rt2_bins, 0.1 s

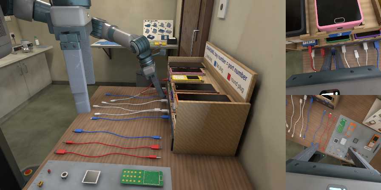R 465 -355 253, 0 0 -100, 0 -100 0, 128. L 754 22 34, 39 -10 -91, -26 -97 0, 15. Camera 524 -717 416, 16 88 -45, 98 -18 0

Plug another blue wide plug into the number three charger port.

0 128 128 128 128 128 128 0 129 128 128 128 128 128 255
